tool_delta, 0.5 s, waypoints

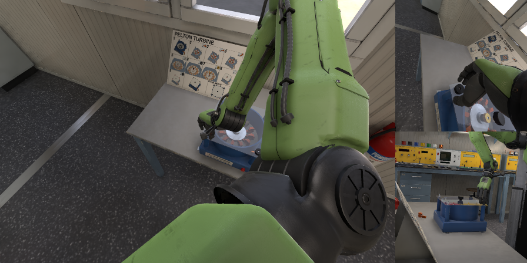R 39 572 365, 4 100 -3, -43 4 90, 39, tips 15 20 124, 24 74 125, 6 74 125, -10 40 66. Base. Head -37 57. Camera 747, 0 84 54, 100 0 0

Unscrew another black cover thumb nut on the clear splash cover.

R500500501500500501491t500505500i500496500m500496500r500500500 B500500500
